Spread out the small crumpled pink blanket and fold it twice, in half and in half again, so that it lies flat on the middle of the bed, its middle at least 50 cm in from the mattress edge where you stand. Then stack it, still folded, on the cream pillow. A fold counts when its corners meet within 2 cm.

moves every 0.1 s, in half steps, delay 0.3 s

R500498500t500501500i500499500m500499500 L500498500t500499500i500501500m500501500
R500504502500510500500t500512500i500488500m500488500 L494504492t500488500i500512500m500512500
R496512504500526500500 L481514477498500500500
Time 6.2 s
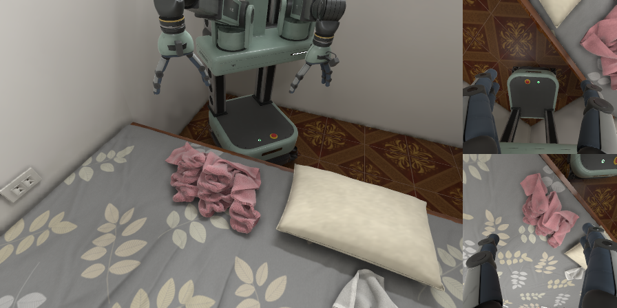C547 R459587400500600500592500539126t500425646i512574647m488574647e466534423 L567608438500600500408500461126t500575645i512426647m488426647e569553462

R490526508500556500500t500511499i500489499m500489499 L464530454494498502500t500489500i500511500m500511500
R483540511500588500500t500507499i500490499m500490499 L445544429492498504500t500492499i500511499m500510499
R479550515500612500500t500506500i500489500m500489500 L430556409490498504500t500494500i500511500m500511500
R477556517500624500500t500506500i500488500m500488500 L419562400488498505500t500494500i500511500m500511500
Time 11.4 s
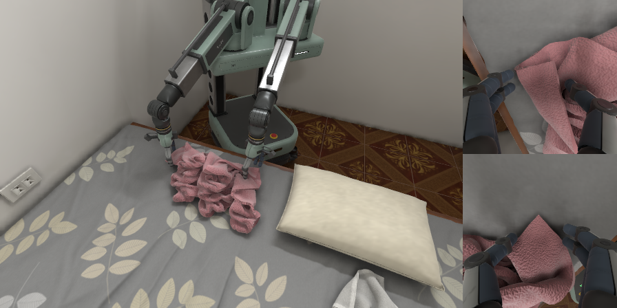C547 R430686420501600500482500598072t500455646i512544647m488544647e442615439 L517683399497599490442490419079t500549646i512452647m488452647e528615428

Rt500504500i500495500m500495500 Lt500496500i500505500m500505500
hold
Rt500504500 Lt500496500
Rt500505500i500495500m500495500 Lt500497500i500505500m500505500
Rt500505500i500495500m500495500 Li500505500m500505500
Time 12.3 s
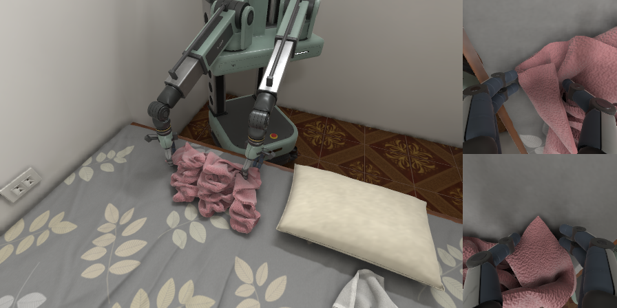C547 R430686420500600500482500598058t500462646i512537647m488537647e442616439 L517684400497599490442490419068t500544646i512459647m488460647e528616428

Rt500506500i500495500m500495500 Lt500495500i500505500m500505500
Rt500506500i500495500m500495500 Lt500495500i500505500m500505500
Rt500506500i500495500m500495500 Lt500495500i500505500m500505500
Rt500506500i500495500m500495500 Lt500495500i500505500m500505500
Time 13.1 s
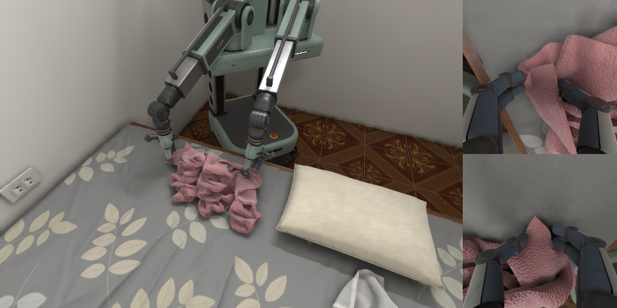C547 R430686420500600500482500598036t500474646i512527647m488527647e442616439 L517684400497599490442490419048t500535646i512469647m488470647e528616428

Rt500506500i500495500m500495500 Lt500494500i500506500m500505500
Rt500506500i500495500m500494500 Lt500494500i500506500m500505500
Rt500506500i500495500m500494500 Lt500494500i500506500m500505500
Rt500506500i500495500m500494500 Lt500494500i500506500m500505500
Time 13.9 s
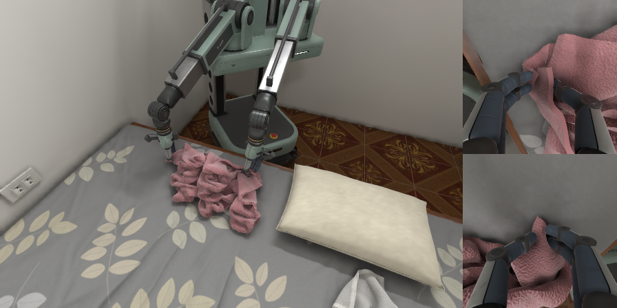C547 R430686420500600500482500598011t500487646i512516647m488516647e442616439 L517684400497599490442490419024t500522646i512482647m488481647e528616428

Rt500508499i500493499m500493499 Lt500494500i500506500m500506500
Rt500503498i500492499m500492499 Lt500494500i500506500m500506500
Rm500496499 Lt500494500i500506500m500506500
Rt500516493i500489495m500488495 Lt500493499i500506499m500506499
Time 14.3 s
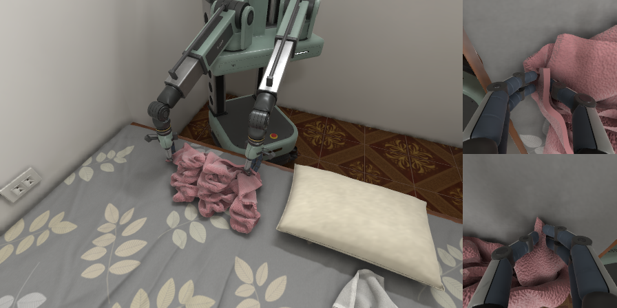C547 R430686420500600500482500598004t500492647i512512648m488512648e442616439 L517684400497599490442490419010t500515646i512488647m488487647e528616428

Rt500527486i500483491m500481491 Lt500493499i500507499m500507499
R502498500t500535479i500477487m500475487 Lt500497499i500507499m500507499
Li500504499m500508499
Rt500531480m500475487 Lt500489495i500509496m500508496
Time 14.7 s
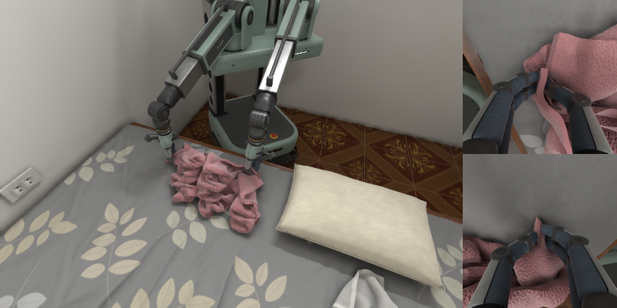C547 R430686420500600500482500598001t500491647i512510648m488510648e442616439 L517684400497599490442490419002t500511647i512493648m488492648e528616428

Lt500477489i500516491m500515492
Lt500468482i500524487m500522487
Lt500467480i500526485m500524486
hold
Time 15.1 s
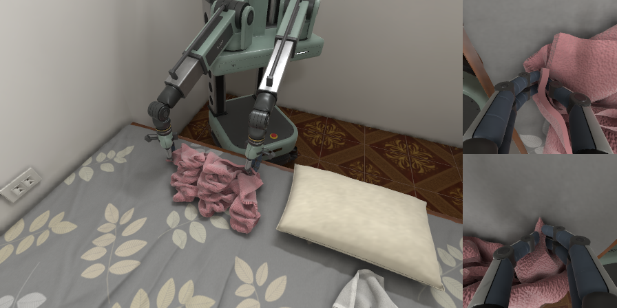C547 R430686420500600500482500598000t500494647i512510648m488510648e443616439 L517684400497599490442490419001t500512647i512494648m488494648e528616428

Lm500523487
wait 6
R500496500 L502496500
R498482502 L504484500
R496462502 L506464498
R492434504 L510434498
R488410505 L514410495
R486394507 L516394495
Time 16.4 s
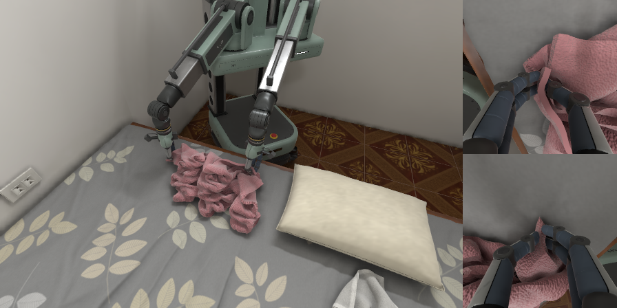C547 R430684420500600500482500598000t500494647i512510648m488510648e442614440 L518682399497599490442490419000t500510647i512494648m488495647e528614428

R486388507 L518388493
R486392507 L516394495
R488404507 L516406495
R490432504 L510432498
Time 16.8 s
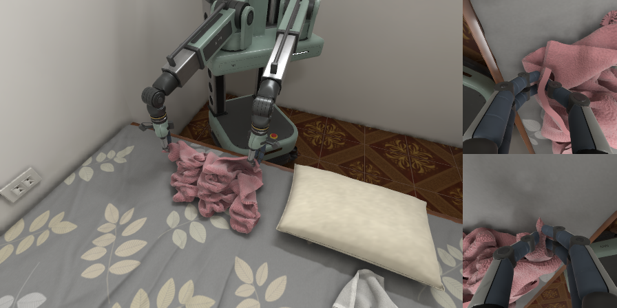C547 R428668421500600500482500598000t500494647i512510648m488510648e441600441 L520665399497599490442490419000t500510647i512494648m488495647e530600428

R494458502 L506458498
R498480500 L504480498
R500490500
L502496500
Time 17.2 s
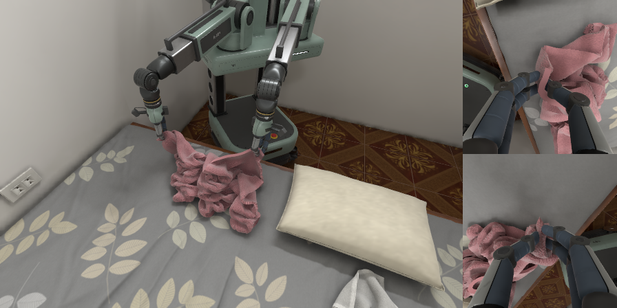C547 R426655422500600500482500598000t500494647i512510648m488510648e440591442 L522653398497599490442490419000t500510647i512494648m488495647e532590428

hold
hold
hold
hold
hold
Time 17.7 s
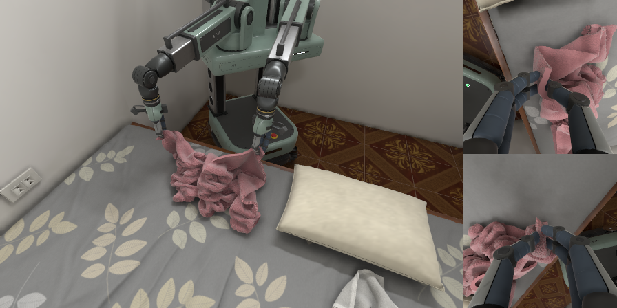C547 R426654422500600500482500598000t500494647i512510647m488510648e440589442 L522651398497599490442490419000t500510647i512494648m488495647e532588428

hold
hold
hold
hold
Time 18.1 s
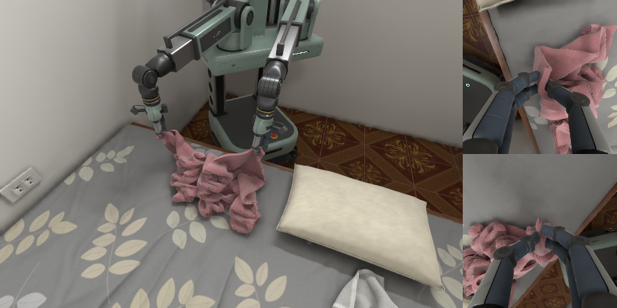C547 R426654421500600500482500598000t500494647i512510647m488510648e440589442 L522651398497599490442490419000t500510647i512494648m488495647e532588428

hold
R496478500496504502500 L504478498498500502500
R490452500492506504500 L508454496494500502500
R480414501486512509500 L516416493486500505500
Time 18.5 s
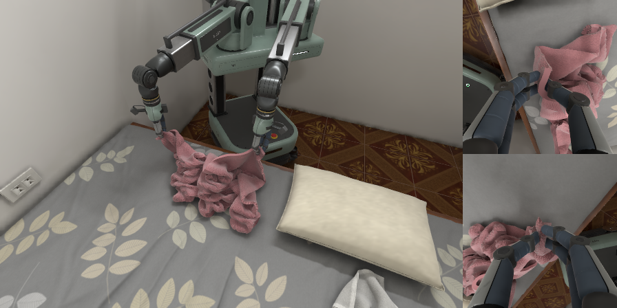C547 R426654422500600500482500598000t500494647i512510647m488510648e439589442 L522651398497599490442490419000t500510647i512494648m488495647e532588428

R472386503481518511500 L520386493478500505500
R466366504479522513500 L524364491474500505500
R464358504477522515500 L525356489474500505500
R464354502477522515500 L527354489474500505500
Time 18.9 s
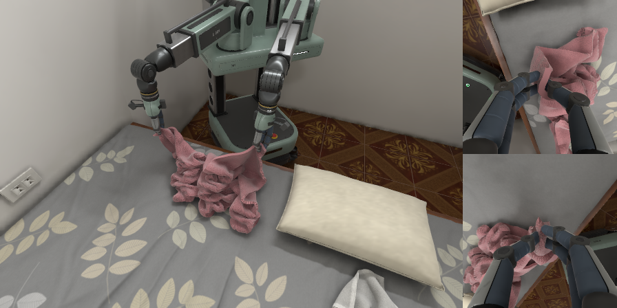C547 R423645421497600495487505599000t500494647i512510647m488510648e440580446 L523643397495599485442485420000t500510647i512494648m488495647e535579431

R464354502475522515500 L527354489474500505500
R464354502475522515500 L527354489472500505500
R464354502475522515500 L525354489472500507500
R464354500477522515500 L525354489472500507500
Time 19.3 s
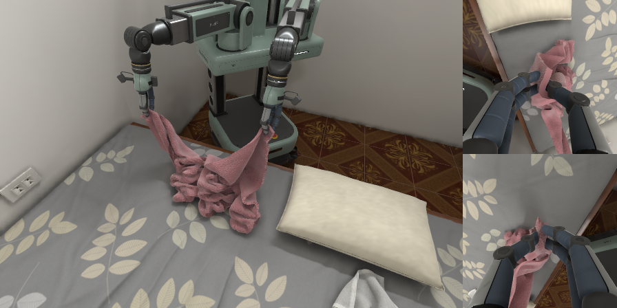C547 R418624421489598484497516599000t500494647i512510647m488510648e440566451 L527621395492596472442473423000t500510647i512494648m488495647e539565436

R464354502477522515500 L527356489474500507500
R464354504475522515500 L527356489474500505500
R464358508475520515500 L527356489472500505500
R463364514475516517500 L530354491468498506500
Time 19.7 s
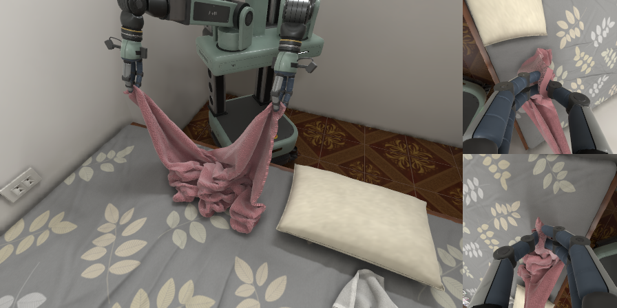C547 R410596421476593471509532594000t500494647i512510647m488510648e440544458 L532593392488589455444457429000t500510647i512494648m488495647e546543444

R461370520475512521500 L534354492464498506500i500525486
R461374524473510523500 L536354494462496506500
R459376526473510525500 L536354494462496506500
R459376528473510525500 L536354494462496504500
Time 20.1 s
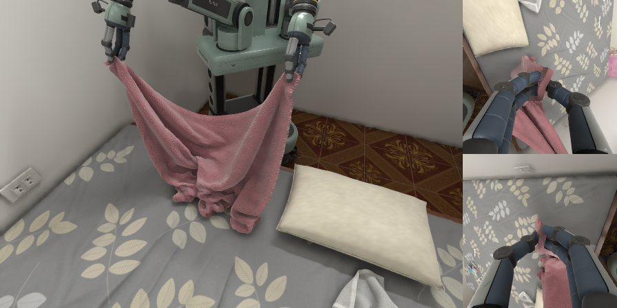C547 R404574422465586462516545588000t500494647i512510647m488510648e440533462 L535571390486581443445446436000t500510647i512494648m488495647e549531448

R459376528475510525500 L538354492462496504500
R459378530473510525500 L536356492462496506500
R459378528473510525500 L536356494462496506500
R459378528473510527500 L536356494462496506500
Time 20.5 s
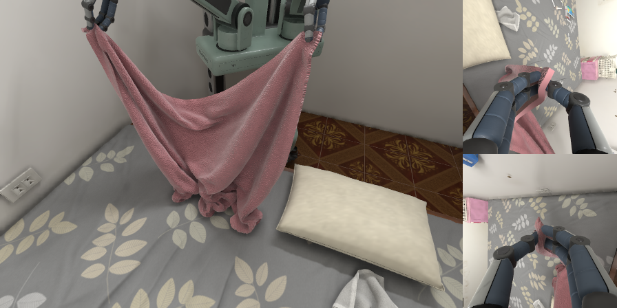C547 R396553426452574452513560579000t500494647i512510647m488510648e441522470 L541546388485566426449431448000t500510647i512494647m488496646e555518455

R459378528473510527500 L538356494462496504500
R459378528473510527500 L538356492460496504500
R459378530473510525500 L538356492460496506500
R459382530475508525500 L540360496460496506500
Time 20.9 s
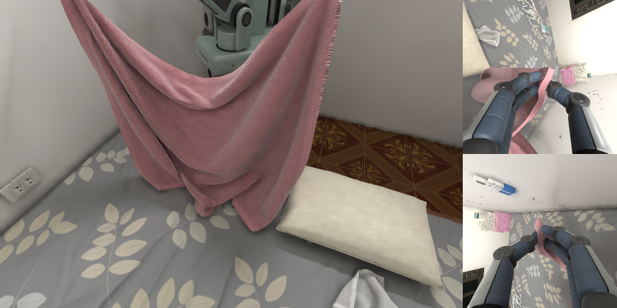C547 R389532431439558445508573568000t500494647i512510647m488510648e440512477 L547521387486548414452420464000t500510647i512495647m488496646e559506460

R459392532475508525500 L546370502462496506500
R460420542481508521500 L565398519468496504500
R458452552487508515500 L586430538476496503500
R459482564490508508500 L605462557484496503500
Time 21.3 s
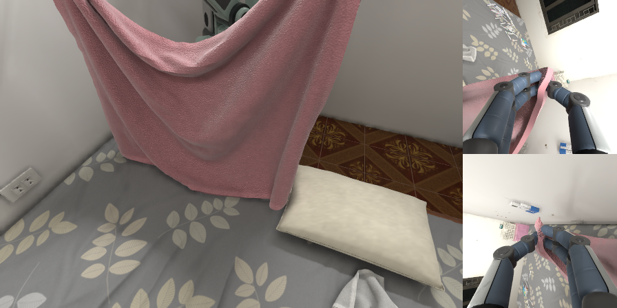C547 R380509436428537441498584555000t500494647i512510647m488510648e438503483 L554493385487524404455412484000t500510647i512495647m488496646e565493463

R459502570494508506500 L618482570488496503500
R461512572496508504500 L620494574492494500500
R465514566498506504500 L614500571492494500500
R474512551498504502500 L587500554
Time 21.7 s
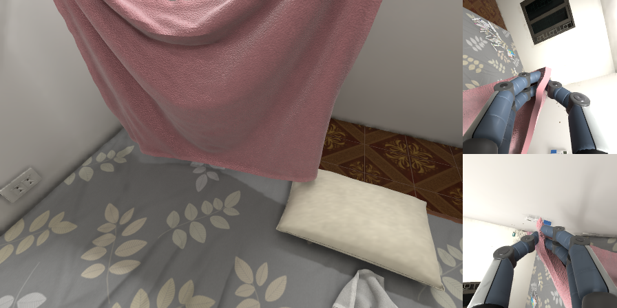C547 R373501444423527442494587548000t500494647i512510647m488509647e436502488 L566482390488512401457410494000t500510647i512495647m488496646e574491469

R484506533 L558500533
R491502516 L531498515
L514498505
hold
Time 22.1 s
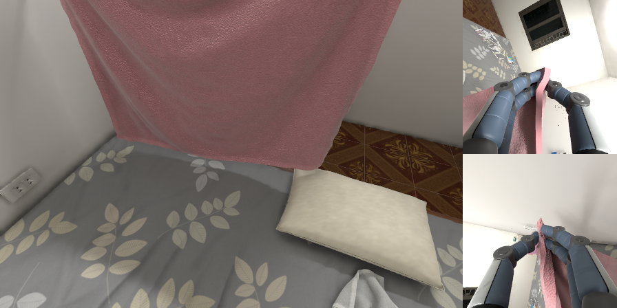C547 R367503455421524444494588547000t500494647i512510647m488509647e432505496 L585481402491507401457410498000t500510647i512495647m488496646e588495480

hold
hold
hold
hold
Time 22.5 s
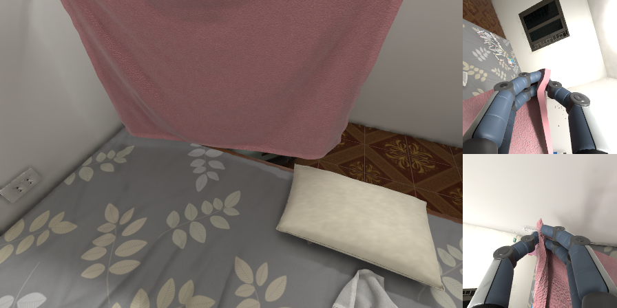C547 R366504457421524444494588547000t500494647i512510647m488509647e431506498 L589481404491507401457410498000t500510647i512495647m488496646e591495482

hold
hold
hold
hold
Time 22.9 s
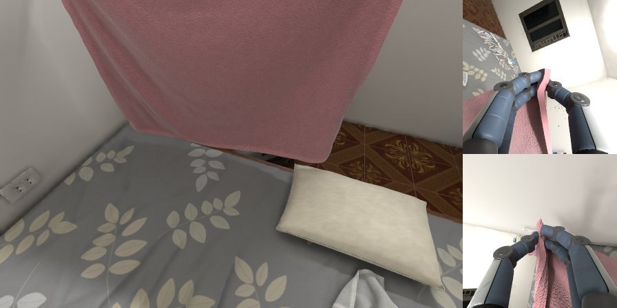C547 R366504457420524444494588547000t500494647i512510647m488509647e431506498 L589481404491507401457410498000t500510647i512495647m488496646e591495482

hold
hold
hold
hold
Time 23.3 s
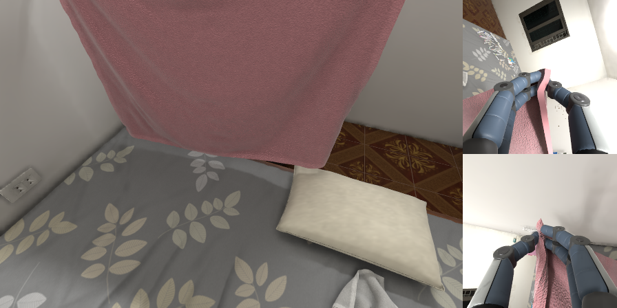C547 R366504457420524444494588547000t500494647i512510647m488509647e431506498 L589481404491507401457410498000t500510647i512495647m488496646e591495482

hold
hold
hold
hold
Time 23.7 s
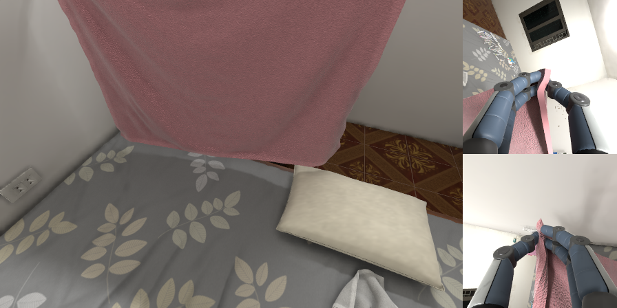C547 R366504457420524444494588547000t500494647i512510647m488509647e431506498 L589481404491507401457410498000t500510647i512495647m488496646e591495482

hold
R491498472500496502500 L493498474
R481498441500494502500 L483498447
R467498403500494500500 L472500413
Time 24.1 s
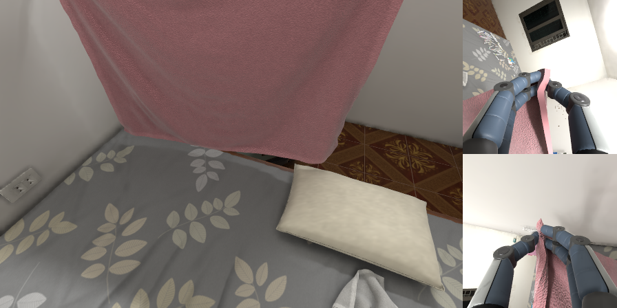C547 R366504457420524444494588547000t500494647i512510647m488509647e431506498 L589481404491507401457410498000t500510647i512495647m488496646e591495482

R458500380 L465504392
R453518360500498498500 L460520376
R449550346502500496500 L455552364504500500500
R444626331508500490500 L451628352512500499500
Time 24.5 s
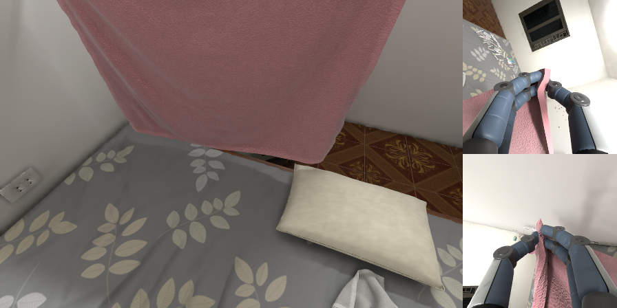C547 R362504446422524442492588547000t500494647i512510647m488509647e425505488 L585481395492507401457410497000t500510647i512495647m488496646e587494471

R439702321515500481500 L448704342518500499500
R437764315519500475500 L446766336524500499500
R439792317521500471500 L446796338526500499500
R446804330523500471500 L451808352528500499500
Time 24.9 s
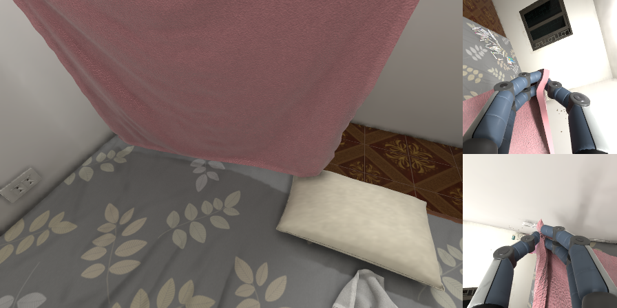C547 R354512423423527442495587548000t500494647i512510647m488509647e418509470 L578490374491510401457410495000t500510647i512495647m488496646e582499455

R453806356523500471500 L458810376528500497500
R470796409523500471500 L474800423528500497500
R488780467521500471500 L493784470526500499500
R509746526517500475500 L511750523524500499500
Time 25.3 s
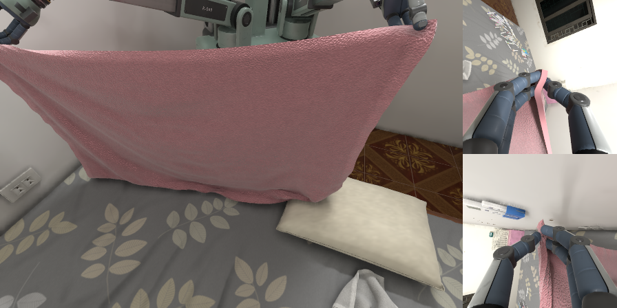C547 R342567389430548448510579560000t500494647i512510647m488509647e401548434 L568545343492526404456412480000t500510647i512495647m488496646e573540424

R521704563515500479500 L521710555522500499500
R523642567511500485500 L523642559520500499500
R519588555508502490500 L518588545522498499500
R520566547506504490500 L516564539532496498500
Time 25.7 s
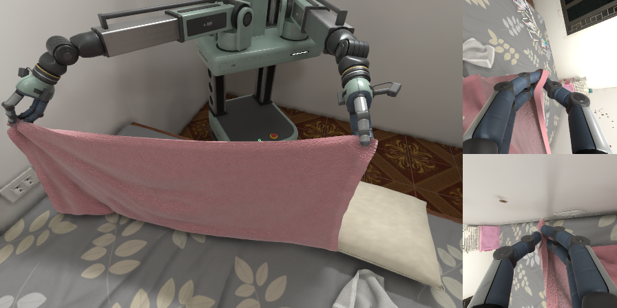C547 R340610382438563454520570568000t500494646i512510647m488509647e396572428 L566588337492538408455416469000t500510647i512495647m488496646e572566419

R525568553508508490500 L516564541544494498500
R527576561507508488500 L520572549552494499500
R529582565507508488500 L520576551556492499500
R529584567509508488500 L521578553556492497500
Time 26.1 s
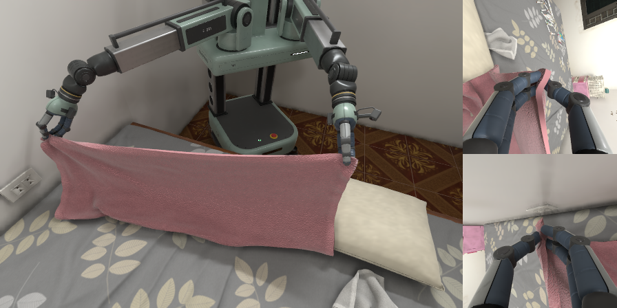C547 R344631392442570458526565571000t500494646i512510647m488510648e397586435 L569609346493550414455421458000t500510647i512495647m488496646e574577424

R531586567510506490500 L518580551556492497500
R529584565512506489500 L520578551556494497500
R529578561512504489500 L520576547554494499500
R522564551510504492500 L516562537544494500500
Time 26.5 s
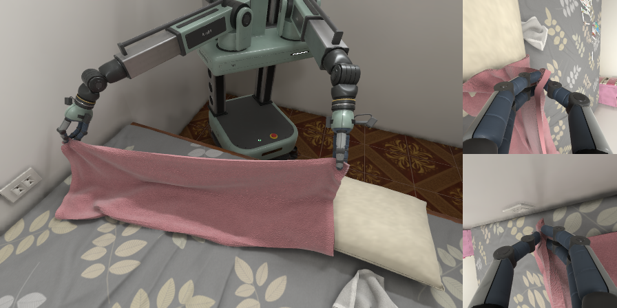C547 R348646403445575464534560573000t500494646i512510647m488510648e400595441 L572623355497574433456439434000t500510647i512495647m488496646e574577421

R518546537 L511544527530496501500
R509524522 L507524516516498499500
hold
R502500504500500498500
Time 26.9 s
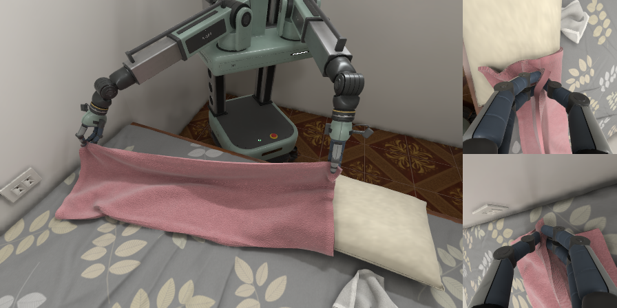C547 R353661414449581470539553575000t500495646i512510647m488510648e403606448 L575637364500592461459464416000t500510646i512495647m488496646e576580413

L500498500502500500500
R500496500502500498500
hold
hold
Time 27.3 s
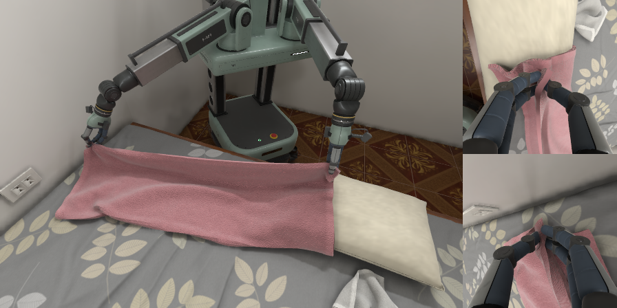C547 R354663416450581471540552576000t500495646i512510647m488510648e404607449 L576640366501594465459468414000t500510647i512495647m488496646e576581412

hold
hold
hold
hold
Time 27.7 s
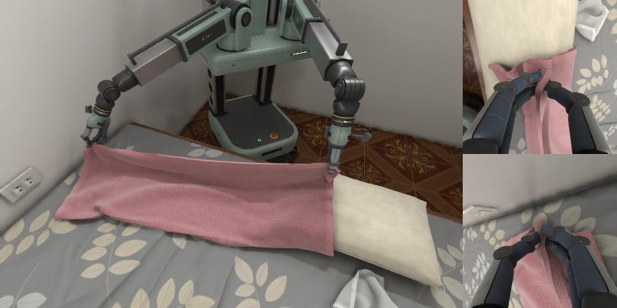C547 R354663416450582471540551576000t500495646i512510647m488510648e403607449 L576639366501594466459469414000t500510647i512495647m488496646e576581412

hold
hold
hold
hold
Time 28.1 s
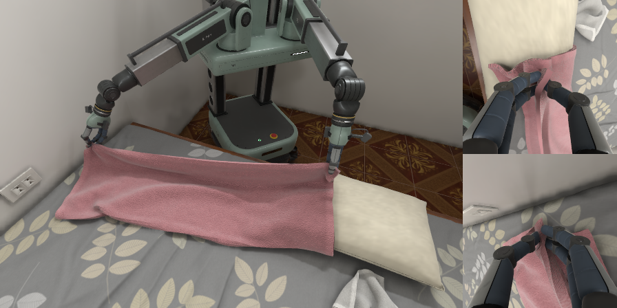C547 R354663416450582472540551576000t500495646i512510647m488510648e403606449 L576639366501594466459469414000t500510647i512495647m488496646e576581412

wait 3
R510508508500502498500 L507506512504502500500
R523520519500502496500 L511516525508504500500
R540538534502502492500 L518530545514508501500
R550550544504504490500 L525540559518512501500
R554560545505504488500 L527546563520514501500
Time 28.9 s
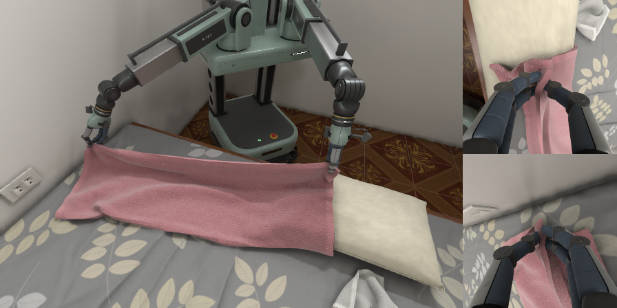C547 R355664417451582472541551576000t500495646i512510647m488510648e403607449 L576640367501594467459470414000t500510647i512495647m488496646e576581412

R550562542505504486500 L525550559518514501500
R540558532507502486500 L520550549514512501500
R527552525507502486500 L516548537510510500500
R519544517507500488500 L513542527
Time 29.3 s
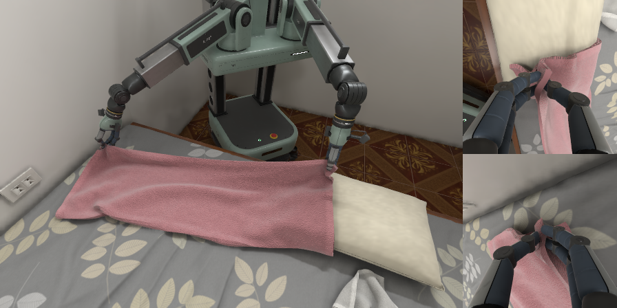C547 R364675425456586475546546576000t500495646i512510647m488510648e409614455 L580648378498597478452479415000t500510647i512495647m488496646e581587416

R513534511506500490500 L509532520504506500500
R508520506 L507520512
L502510506502502500500
R502502502
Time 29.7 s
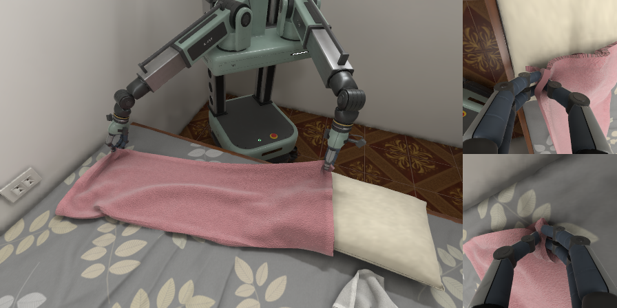C547 R368683428462590478550539577000t500495646i512510647m488510648e409619456 L583656383497598482448483416000t500510646i512495647m488496646e583593419

hold
hold
L502498500
hold
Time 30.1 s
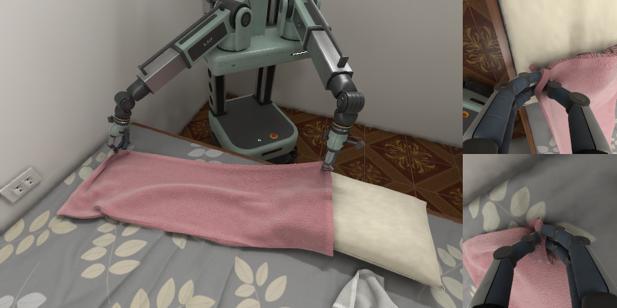C547 R369685428464591479550538578000t500495646i512510647m488510648e409620456 L583657384497598483447484417000t500510646i512495647m488496646e583594419

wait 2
R502498504
R502498506
R502498508
R500496508t500529481i500477488m500476487 Lt500469481i500524487
R500496506t500520487i500484492m500483491 Lt500478488i500515492m500512493
Rt500501496i500498497m500498496 Lt500497495i500498497m500496498
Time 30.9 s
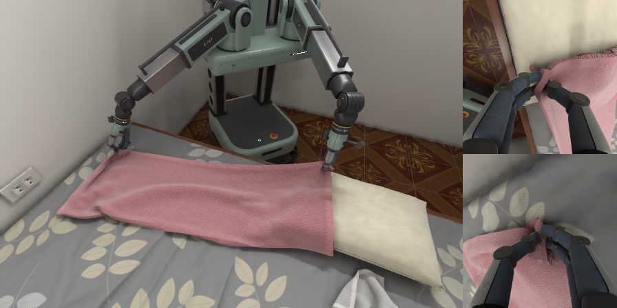C547 R369685429464591479550538578000t500495646i512510647m488510648e409620456 L583657384497598483447484417000t500510646i512495647m488496646e583594419

Rt500487499i500508499m500508498 Lt500511498i500486499m500484500
Rt500485500i500510500m500510499 Lt500513499i500484500m500483501
Rt500485501i500510501m500510501 Lt500515501i500483501m500484502
Rt500492501i500505501m500505501 Lt500507501i500492501m500493501
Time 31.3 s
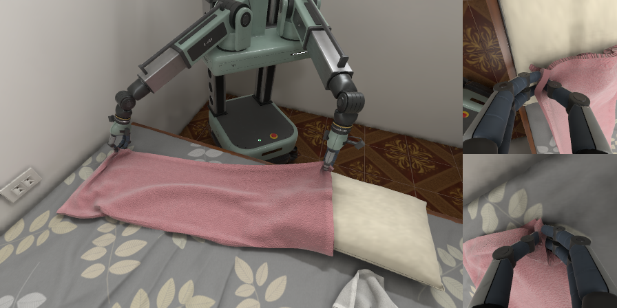C547 R369685430464591479550538578001t500493645i512511646m488511647e409620457 L583657384497598483447484417000t500510645i512493646m488494645e583594419

Rt500499500 Lt500502500i500498500m500498500
R502496500 L500496500t500499500
R502484500t500503499i500498499m500498499 L500484500
R500466500t500506498i500495499m500495499 L500468500
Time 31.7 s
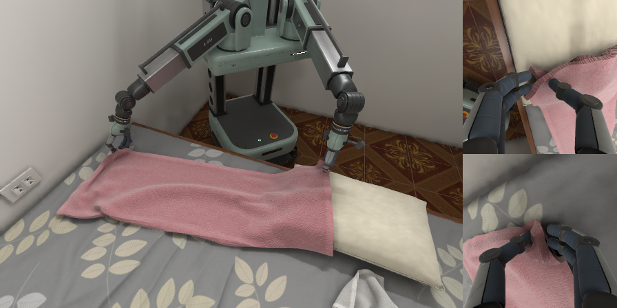C547 R369685430464591479550538578025t500478646i512520647m488520647e409620457 L583657384497598483447484417029t500524645i512478646m488478647e583594419

R500440500t500506498i500494499 L500442500
R500420502i500496499 L502422502
R502414502t500502500 L502414500
R502422502t500500501 L502424502
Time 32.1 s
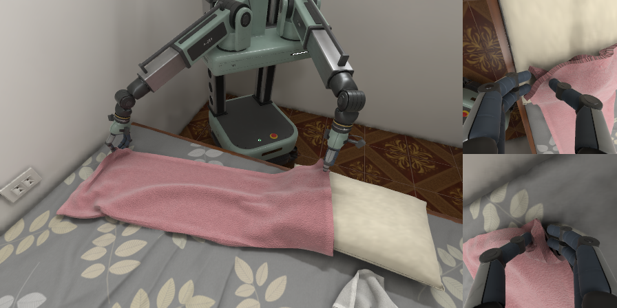C547 R369682430464591479550538578018t500482644i512517646m488517646e410616457 L583654384497598483447484417027t500523645i512478646m488479647e583590419

R502446500t500499501i500501501 L500448500
R500470498m500500501 L500472500
L500488500
R500494500
